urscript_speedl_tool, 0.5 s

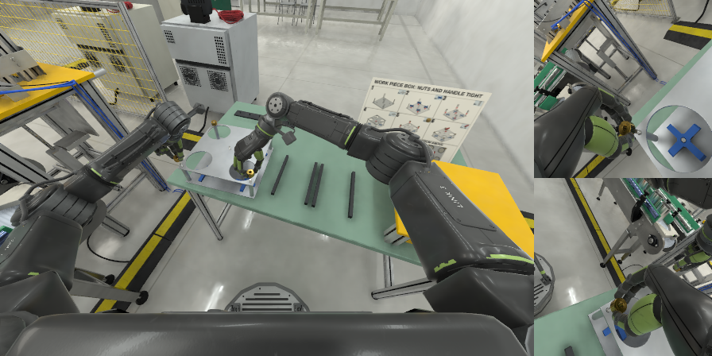R -54 449 379, 1 100 -6, -94 -1 -34, 16, tips 14 31 124, 24 62 125, 7 62 125, -10 43 56, -22 42 51. L -320 450 452, -3 100 -1, 86 2 -52, 16, tips 15 -31 124, 24 -61 125, 6 -63 125, -10 -43 56, -22 -42 51. Base. Head 0 52. Camera 592, 0 79 62, 100 0 0

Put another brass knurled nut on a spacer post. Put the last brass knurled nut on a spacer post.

speedl(in_tool([-0.003, 0.005, 0.033, -0.03, -0.03, 0.00]), a=5) # right
rq_move(253) # right
set_thumb([0.000, 0.000, 0.000]) # right
set_index([0.000, 0.000, 0.000]) # right
set_middle([0.000, 0.000, 0.000]) # right
set_ring([0.000, 0.000, 0.000]) # right
set_little([0.000, 0.000, 0.000]) # right
speedl(in_tool([0.002, -0.001, 0.030, 0.02, -0.03, 0.00]), a=5) # left
rq_move(251) # left
set_thumb([0.000, 0.000, 0.000]) # left
set_index([0.000, 0.000, 0.000]) # left
set_middle([0.000, 0.000, 0.000]) # left
set_ring([0.000, 0.000, 0.000]) # left
set_little([0.000, 0.000, 0.000]) # left
set_base([0.000, 0.000, 0.000])
set_head([0.00, 0.00])
